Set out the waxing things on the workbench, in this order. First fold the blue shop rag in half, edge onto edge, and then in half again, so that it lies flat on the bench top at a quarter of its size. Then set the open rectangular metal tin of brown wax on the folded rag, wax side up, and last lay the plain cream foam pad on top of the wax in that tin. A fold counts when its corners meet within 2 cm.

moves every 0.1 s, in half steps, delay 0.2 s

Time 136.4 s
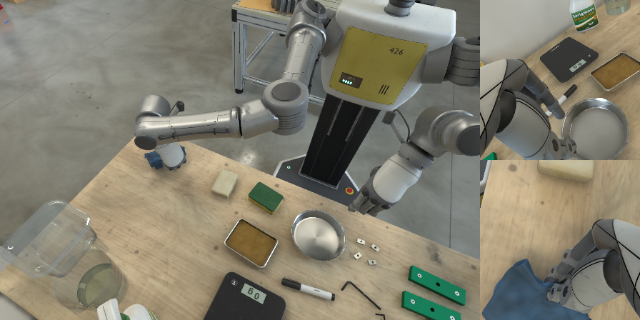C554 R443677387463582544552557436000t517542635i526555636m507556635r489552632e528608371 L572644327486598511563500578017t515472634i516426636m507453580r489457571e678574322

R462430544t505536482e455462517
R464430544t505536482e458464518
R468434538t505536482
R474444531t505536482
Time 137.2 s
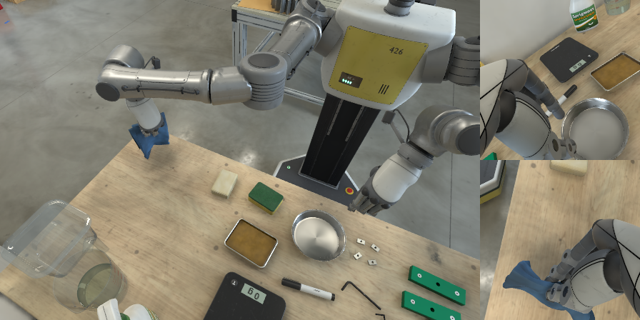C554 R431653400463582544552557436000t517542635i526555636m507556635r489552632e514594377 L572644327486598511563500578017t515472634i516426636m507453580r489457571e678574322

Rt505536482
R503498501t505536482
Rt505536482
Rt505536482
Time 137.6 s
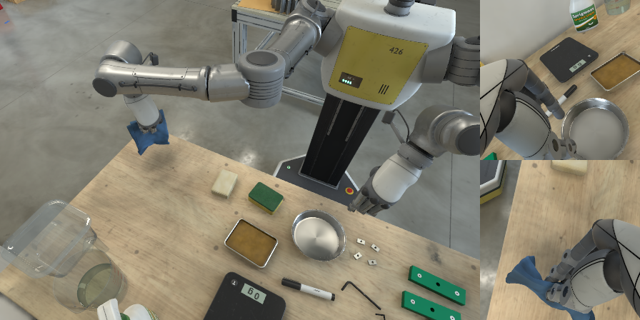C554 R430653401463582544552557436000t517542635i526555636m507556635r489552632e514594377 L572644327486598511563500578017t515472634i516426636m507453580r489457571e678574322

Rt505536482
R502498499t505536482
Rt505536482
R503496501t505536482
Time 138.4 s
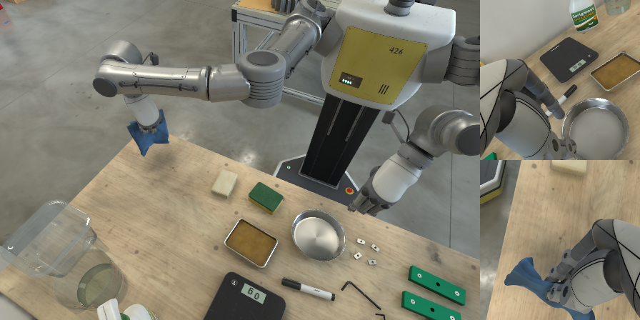C554 R430652401463582544552557436000t517542635i526555636m507556635r489552632e514594377 L572644327486598511563500578017t515472634i516426636m507453580r489457571e678574322

Rt505536482
Rt505536482
Rt505536482
Rt505536482
Rt505536482
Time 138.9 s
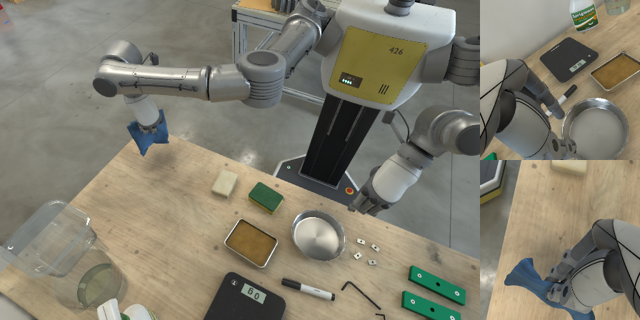C554 R430652401463582544552557436000t517542635i526555636m507556635r489552632e514594377 L572644327486598511563500578017t515472634i516426636m507453580r489457571e678574322

Rt505536482
Rt505536482
R503500501t505536482
R504508498t505536482
R505518496t505536482
R509526490t505536482
R514528483t505536482
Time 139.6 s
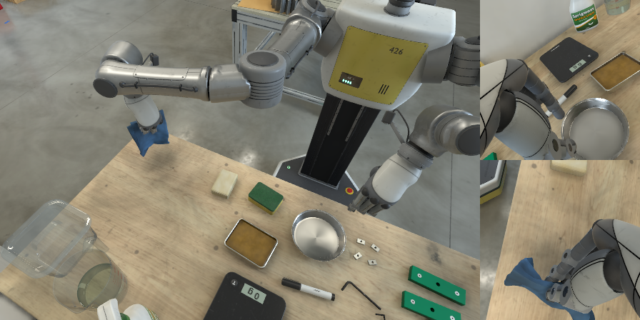C554 R431654400463582544552557436000t517542635i526555636m507556635r489552632e515595377 L572644327486598511563500578017t515472634i516426636m507453580r489457571e678574322

R520524472t505536482
R525516463t505536482
R528510460t505536482e528504488
R528508460t505536482
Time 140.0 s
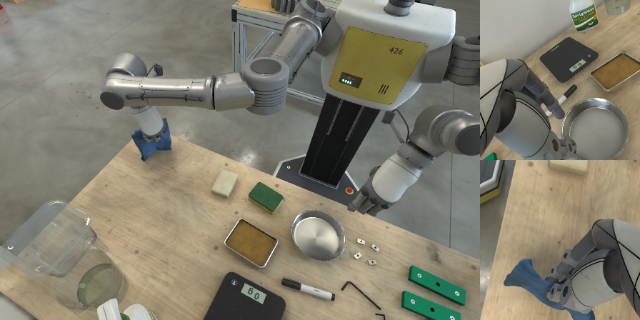C554 R434659395463582544552557436000t517542635i526555636m507556635r489552632e519599374 L572644327486599511563500578017t515472634i516426636m507453580r489457571e678574322

R528508458t505536482
R528508460t505536482
R525506463t505536482
R520504472t505536482
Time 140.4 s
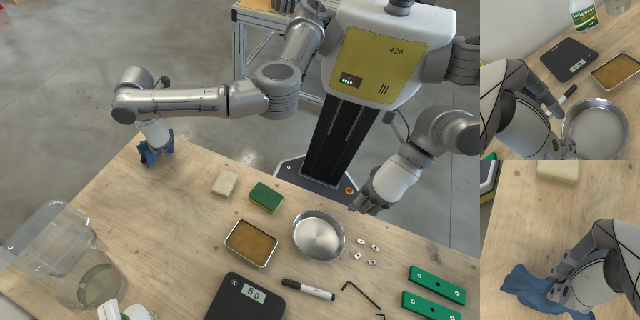C554 R439662386463582544552558436000t517542635i526555636m507556635r489552632e525600372 L572644327486599511563500578017t515472634i516426636m507453580r489457571e678574322

R515504480t505536482
R510502487t505536482
R506500493t505536482
Rt505536482
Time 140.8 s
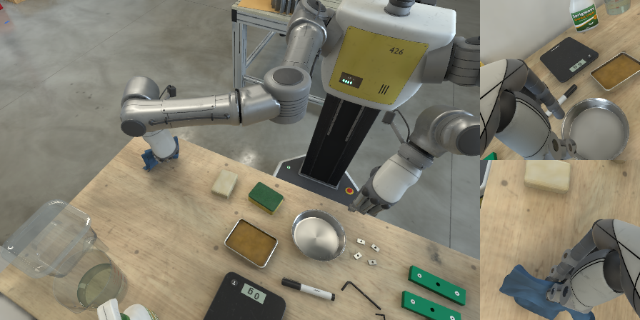C554 R443663380463582544552558436000t517542635i526555636m507556635r489552632e529601371 L572644327486598511563500578017t515472634i516426636m507453580r489457571e678574322

Rt505536482
Rt505536482
Rt505536482
Rt505536482
Rt505536482
Rt505536482
Rt505536482
R500498504t505536482
Rt505536482
Rt505536482
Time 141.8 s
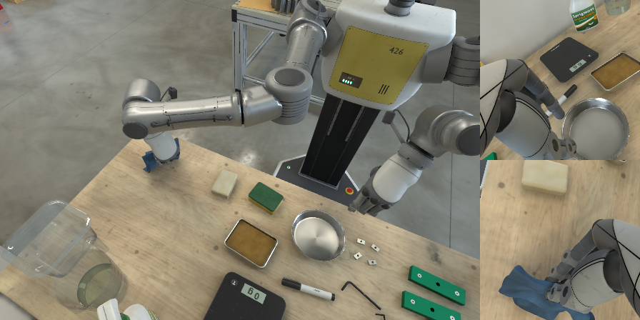C554 R444663379463582544552557436000t517542635i526555636m507556635r489552632e529600371 L572644327486598511563500578017t515472634i516426636m507453580r489457571e678574322

Rt505536482
R504500498t505536482
R508502492t505536482
R512504486t505536482
R515508480t505536482
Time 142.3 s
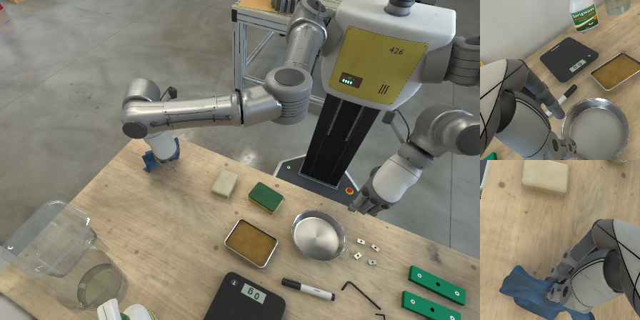C554 R444663379463582544552557436000t517542635i526555636m507556635r489552632e530601371 L572644327486598511563500578017t515472634i516426636m507453580r489457571e678574322

R518510475t505536482
R519512472t505536482
R518512475t505536482e512504497
R515512480t505536482
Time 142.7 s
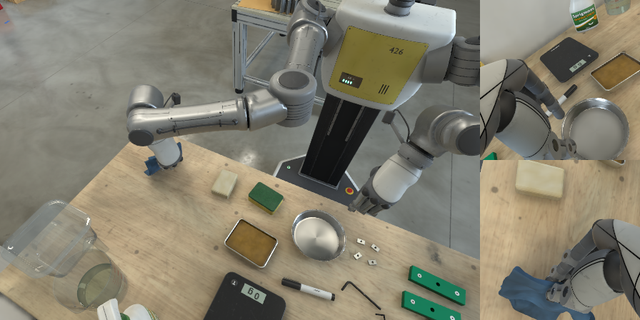C554 R447665375463582544552557436000t517542635i526555636m507556635r489552632e532602370 L572644327486598511563500578017t515472634i516426636m507453580r489457571e678574322

R513508484t505536482
R510508487t505536482
R506504493t505536482
Rt505536482
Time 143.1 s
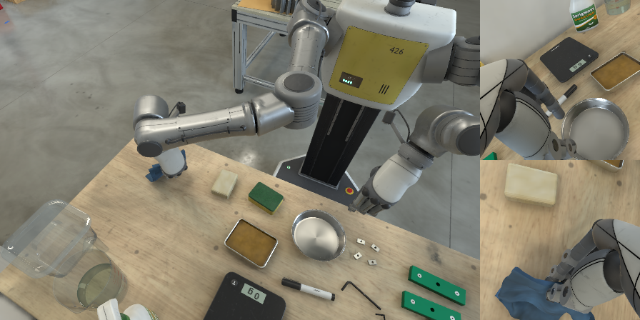C554 R450668370463582544552557436000t517542635i526555636m507556635r489552632e535603369 L572644327486598511563500578017t515472634i516426636m507453580r489457571e678574322

Rt505536482
Rt505536482
Rt505536482
Rt505536482
R498496505500502500500t505536482
R492494508500504500500t505536482
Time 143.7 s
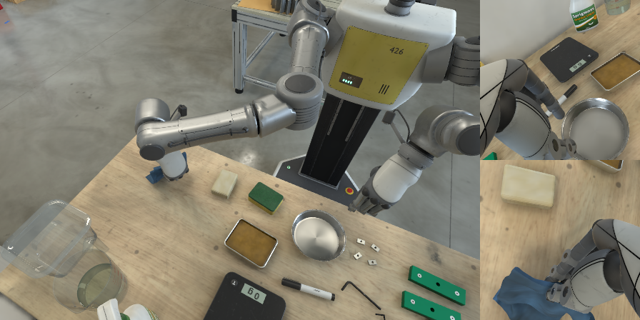C554 R450668369463582544552557436000t517542635i526555636m507556635r489552632e535603369 L572644327486598511563500578017t515472634i516426636m507453580r489457571e678574322

R488490512500506500500t505536482
R482488514500508500500t505536482
R477488518500512500500t505536482
R474490520500514500500t505536482
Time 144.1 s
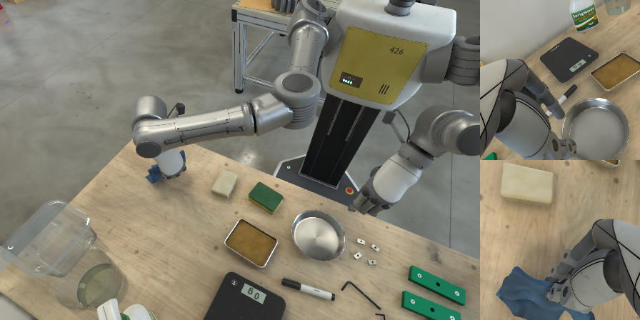C554 R448667370465582545549557434000t517542635i526555636m507556635r489552632e533603370 L572644327486598511563500578017t515472634i516426636m507453580r489457571e678574322

R474492520500514500500t505536482
R477492518500512500500t505536482
R483494516498510501500t505536482
R488496512498508501500t505536482
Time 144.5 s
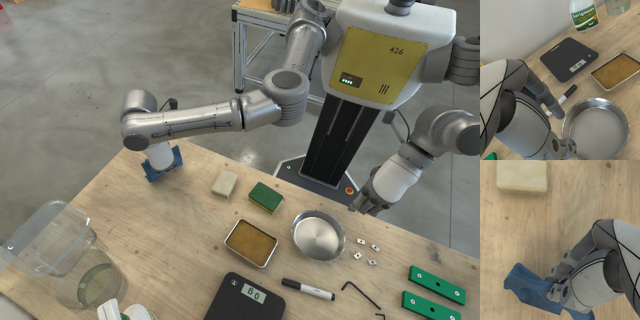C554 R443665374470582549543557430000t517542635i526555636m507556635r489552632e527602372 L572644327486598511563500578017t515472634i516426636m507453580r489457571e678574322

R494498507t505536482
Rt505536482
R501498502501500502500t505536482
Rt505536482
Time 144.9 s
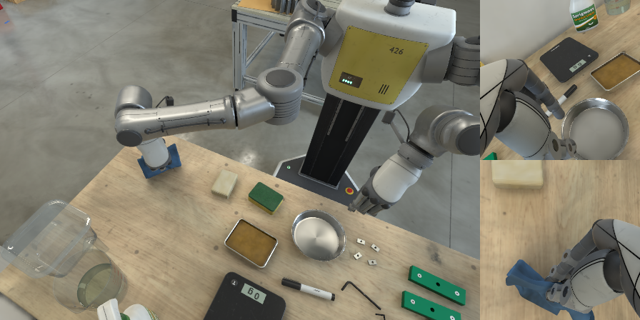C554 R441665375472582549540557428000t517542635i526555636m507556635r489552632e525602372 L572644327486598511563500578017t515472634i516426636m507453580r489457571e678574322

R502498504t505536482
Rt505536482
R503502501t505536482
R505510496t505536482
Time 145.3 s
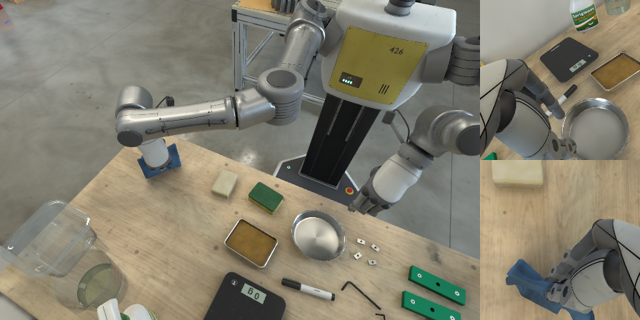C554 R441665376471582550539558428000t517542635i526555636m507556635r489552632e525602372 L572644327486598511563500578017t515472634i516426636m507453580r489457571e678574322

R508518488t505536482
R511526485t505536482
R514532481t505536482e503516497
R515534478t505536482
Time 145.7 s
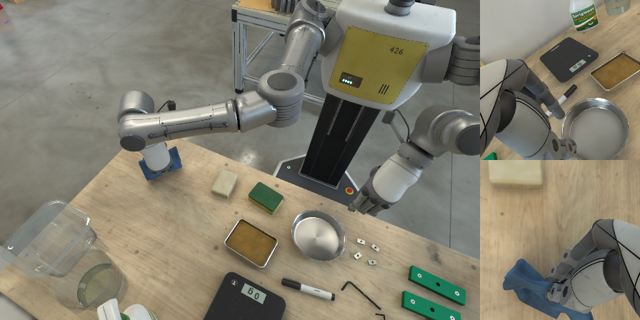C554 R442668374471582550540558428000t517542635i526555636m507556635r489552632e526604372 L572644327486598511563500578017t515472634i516426636m507453580r489457571e678574322

R515534478t505536482
R517538478t505536482
R515536478t505536482
R512530482t505536482
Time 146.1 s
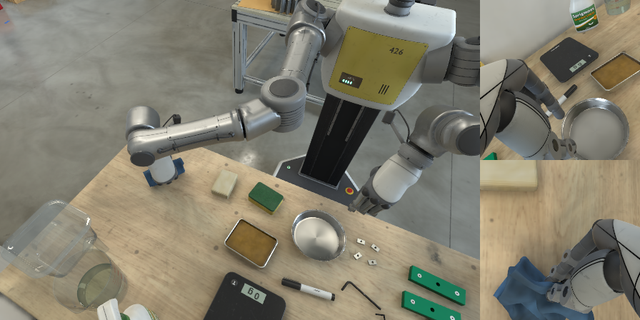C554 R445677368471582550540558429000t517542635i526555636m507556635r489552632e528609371 L572644327486598511563500578017t515472634i516426636m507453580r489457571e678574322

R510522487t505536482
R508516492t505536482
R505508496t505536482
Rt505536482
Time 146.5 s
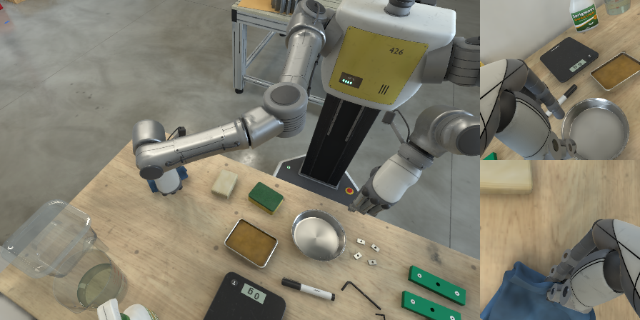C554 R447682365471582550539558429000t517542635i526555636m507556635r489552632e530612371 L572644327486598511563500578017t515472634i516426636m507453580r489457571e678574322

R501500502t505536482
Rt505536482
Rt505536482
Rt505536482
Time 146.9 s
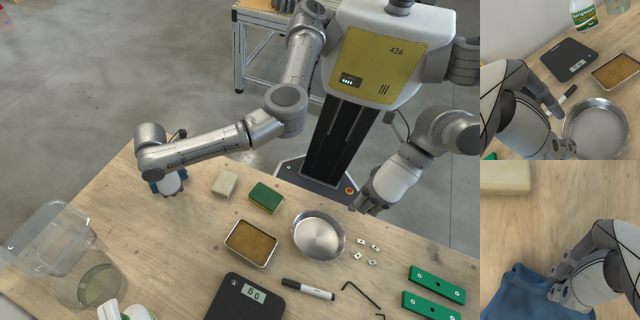C554 R448683364471582550539558428000t517542635i526555636m507556635r489552632e530612371 L572644327486598511563500578017t515472634i516426636m507453580r489457571e678574322

R500498504t505536482
R498498505t505536482
R495500509t505536482
R494502511t505536482
R494502511t505536482
R494502511t505536482
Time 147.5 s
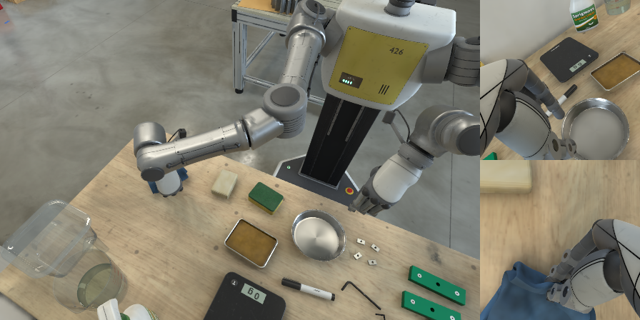C554 R447683365471582550540558428000t517542635i526555636m507556635r489552632e529613371 L572644327486598511563500578017t515472634i516426636m507453580r489457571e678574322

R496502511t505536482
R497500508t505536482
R498500505t505536482
Rt505536482
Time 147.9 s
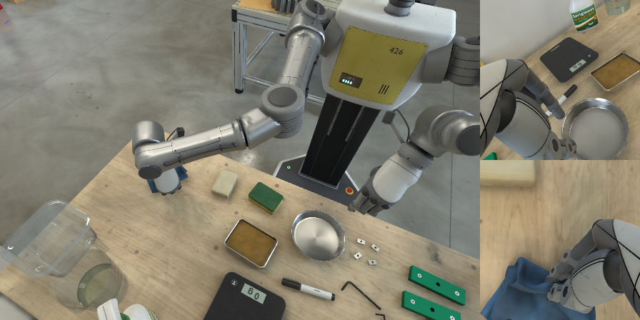C554 R446684367471582550539558428000t517542635i526555636m507556635r489552632e528613371 L572644327486598511563500578017t515472634i516426636m507453580r489457571e678574322

Rt505536482
Rt505536482
Rt505536482
Rt505536482
Rt505536482
R500494504t505536482
R498486510t505536482
R494476516t505536482
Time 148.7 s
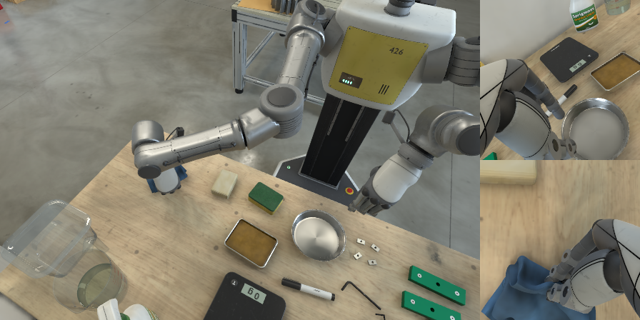C554 R445684367471582550540558428000t517542635i526555636m507556635r489552632e528613371 L572644327486598511563500578017t515472634i516426636m507453580r489457571e678574322

R490470522t505536482e482480503
R487464525t505536482
R486460528t505536482
R486458528t505536482
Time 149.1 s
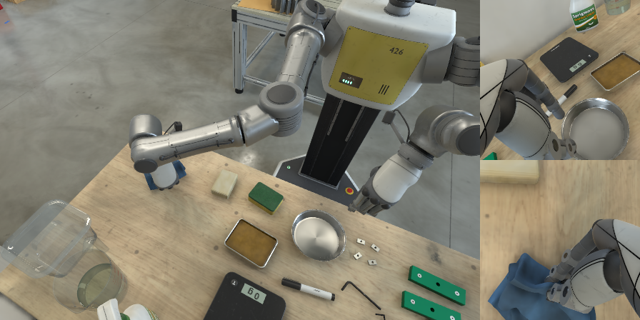C554 R443679370471582550540557428000t517542635i526555636m507556635r489552632e526609372 L572644327486598511563500578017t515472634i516426636m507453580r489457571e678574322

R485456526t505536482
R485460526t505536482
R489466524t505536482
R491474519t505536482
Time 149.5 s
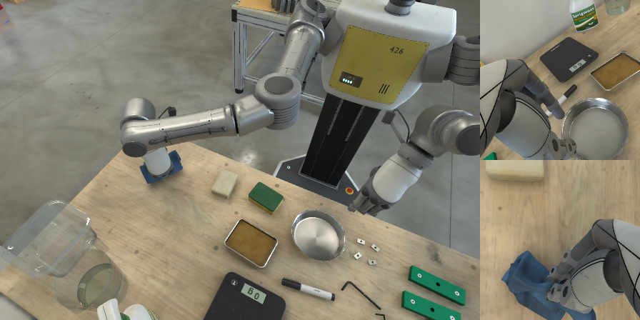C554 R440671376471582550539557428000t517542635i526555636m507556635r489552632e524605372 L572644327486598511563500578017t515472634i516426636m507453580r489457571e678574322

R493480514t505536482
R498486510t505536482
R500492504t505536482
Rt505536482
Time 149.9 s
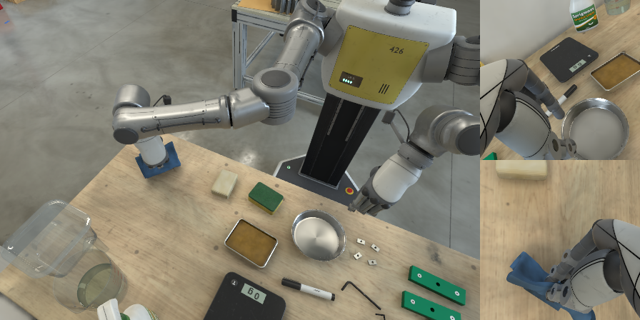C554 R438666379471582550539557428000t517542635i526555636m507556635r489552632e522602373 L572644327486598511563500578017t515472634i516426636m507453580r489457571e678574322

Rt505536482
Rt505536482
Rt505536482
Rt505536482
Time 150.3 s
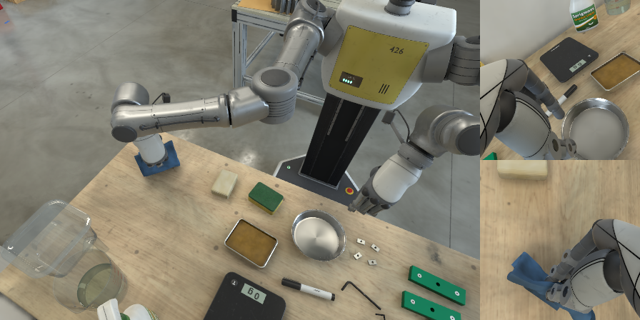C554 R438665379471582550539558428000t517542635i526555636m507556635r489552632e522602373 L572644327486598511563500578017t515472634i516426636m507453580r489457571e678574322

Rt505536482
Rt505536482
Rt505536482
Rt505536482
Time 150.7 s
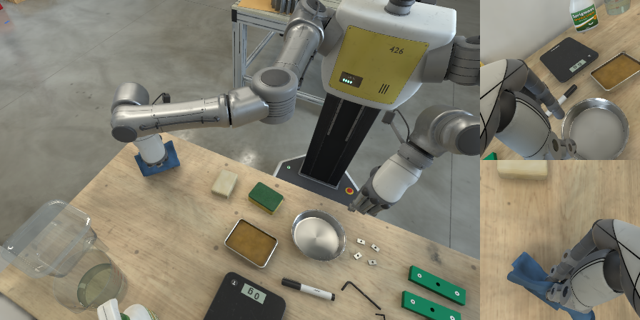C554 R438665379471582550539558428000t517542635i526555636m507556635r489552632e522602373 L572644327486598511563500578017t515472634i516426636m507453580r489457571e678574322

Rt505536482
Rt505536482
Rt505536482
Rt505536482
Rt505536482
R501500502t505536482
R503508501500502500500t505536482
R504516498499504498500t505536482
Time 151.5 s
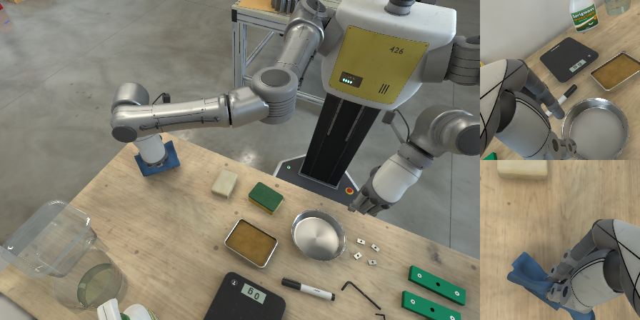C554 R438665379471582550539558428000t517542635i526555636m507556635r489552632e522602373 L572644327486598511563500578017t515472634i516426636m507453580r489457571e678574322

R504522494499506498500t505536482
R504528494500506500500t505536482
R505532491500506500500t505536482
R508532488500506500500t505536482e498514501
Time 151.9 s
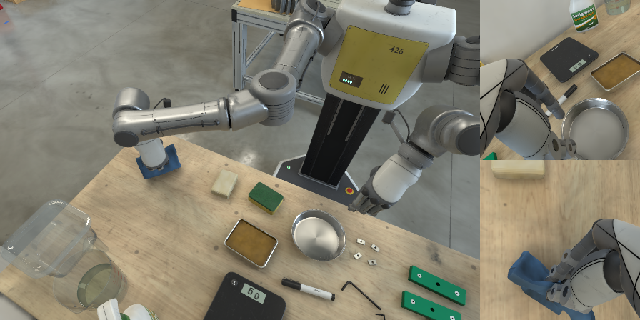C554 R438670378474582551537557427000t517542635i526555636m507556635r489552632e522605373 L572644327486598511563500578017t515472634i516426636m507453580r489457571e678574322

R510528483t505536482e500514500
R513526479t505536482
R513524479t505536482
R513524479t505536482
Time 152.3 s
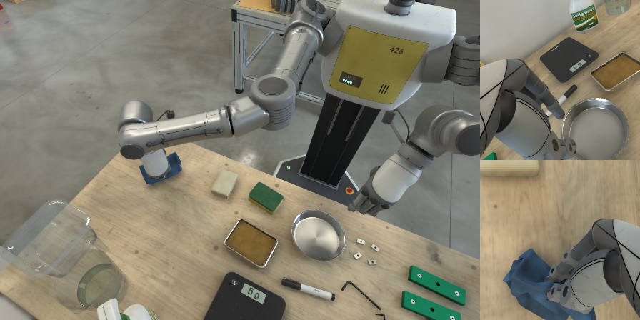C554 R440676375475582552535557426000t517542635i526555636m507556635r489552632e522607373 L572644327486598511563500578017t515472634i516426636m507453580r489457571e678574322

R511518480t505536482
R508514483498500501500t505536482
R507510491t505536482
R505506496t505536482
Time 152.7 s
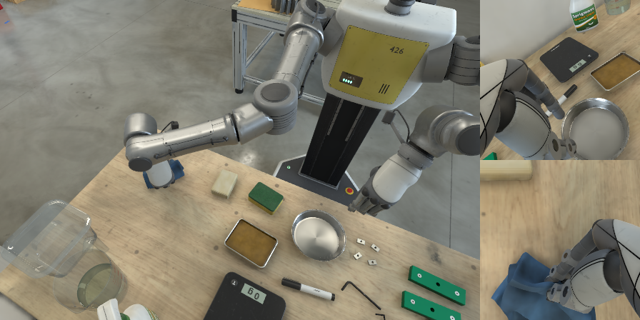C554 R442681369475582552535557426000t517542635i526555636m507556635r489552632e524611372 L572644327486598511563500578017t515472634i516426636m507453580r489457571e678574322

R504502498t505536482
Rt505536482
Rt505536482
Rt505536482
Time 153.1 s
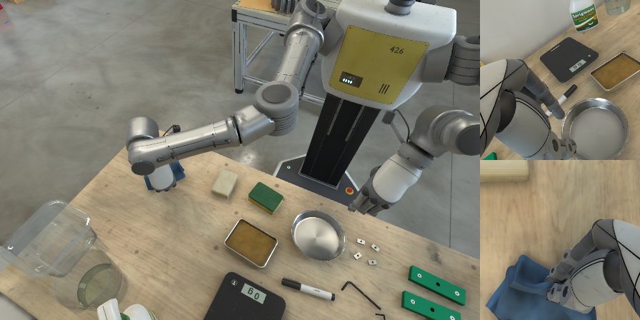C554 R443682368475582551535557426000t517542635i526555636m507556635r489552632e525612372 L572644327486598511563500578017t515472634i516426636m507453580r489457571e678574322

R500496504t505536482
R498488510t505536482
R496480517499500503500t505536482
R492472523498498505500t505536482
R492466527498498505500t505536482
R491460530498498505500t505536482
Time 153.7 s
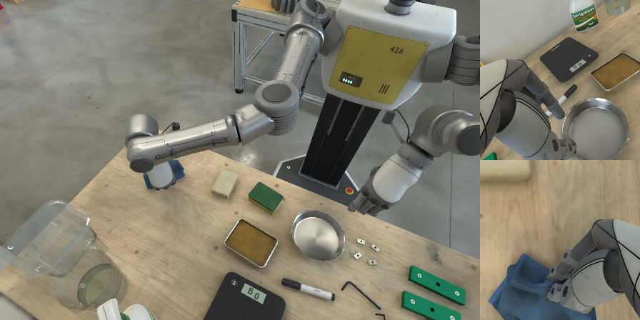C554 R442680370474582551535557426000t517542635i526555636m507556635r489552632e525610372 L572644327486598511563500578017t515472634i516426636m507453580r489457571e678574322

R492458532498498505500t505536482e497476499
R491456530498498505500t505536482e500476500
R492458527499498507500t505536482e500476500
R495460519t505536482e500484500
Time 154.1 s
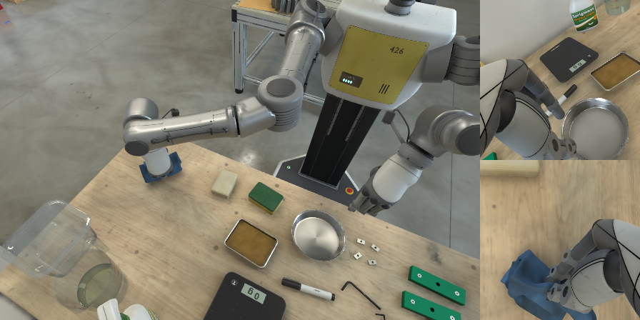C554 R440672376469582548534557425000t517542635i526555636m507556635r489552632e526605372 L572644327486598511563500578017t515472634i516426636m507453580r489457571e678574322

R499468513500500504500t505536482e502490499
R499476509t505536482e500494500
R501484506499500503500t505536482e500496500
R500490504t505536482e498500501
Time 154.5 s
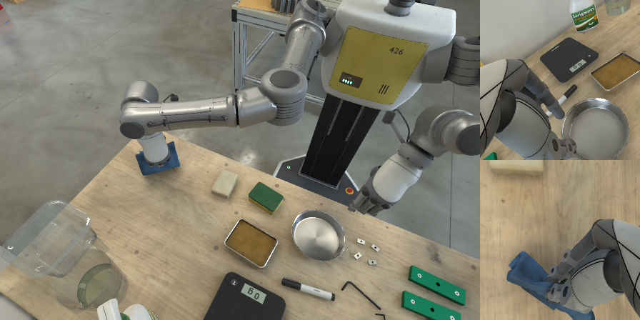C554 R439665379466581547532557425000t517542635i526555636m507556635r489552632e527601371 L572644327486598511563500578017t515472634i516426636m507453580r489457571e678574322

Rt505536482e498502501
R502498504t505536482
Rt505536482
Rt505536482
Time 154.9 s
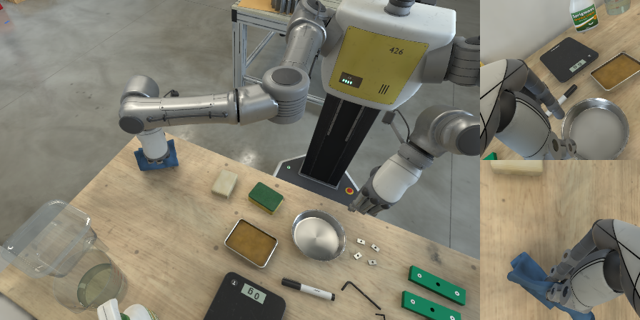C554 R438663380465581547532557425000t517542635i526555636m507556635r489552632e527601371 L572644327486598511563500578017t515472634i516426636m507453580r489457571e678574322

Rt505536482
Rt505536482
Rt505536482
R501498502497500499500t505536482
R499498503491500495500t505536482
R500496504485500489500t505536482
R498494505481500486500t505536482
